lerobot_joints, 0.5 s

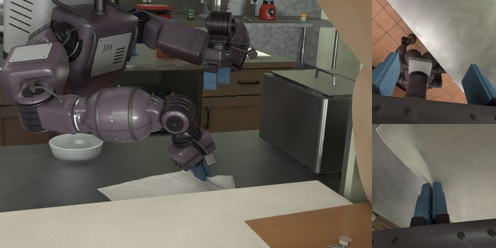R joints 52 66 -26 79 -89 78 -138, 712 -419 36, 21 40 -89, -43 -78 -45, 3. L joints 89 27 -46 97 78 -115 82, 586 -36 175, 0 0 -100, 0 -100 0, 94. Torso joints 187. Camera 1205 -1596 521, -40 87 -28, 90 43 4
{"right_j1.pos": 51.6, "right_j2.pos": 66.5, "right_j3.pos": -25.9, "right_j4.pos": 78.9, "right_j5.pos": -88.9, "right_j6.pos": 77.7, "right_j7.pos": -138.1, "right_grip.pos": 3, "left_j1.pos": 88.7, "left_j2.pos": 26.6, "left_j3.pos": -45.9, "left_j4.pos": 97.4, "left_j5.pos": 78.1, "left_j6.pos": -115.3, "left_j7.pos": 82.1, "left_grip.pos": 100, "t1.pos": 186.6}

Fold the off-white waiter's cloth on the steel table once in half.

{"right_j1.pos": 38.3, "right_j2.pos": 73.1, "right_j3.pos": -15.4, "right_j4.pos": 77.6, "right_j5.pos": -78.6, "right_j6.pos": 76.0, "right_j7.pos": -150.1, "right_grip.pos": 3, "left_j1.pos": 88.7, "left_j2.pos": 26.6, "left_j3.pos": -45.9, "left_j4.pos": 97.3, "left_j5.pos": 78.1, "left_j6.pos": -115.3, "left_j7.pos": 82.0, "left_grip.pos": 100, "t1.pos": 186.5}
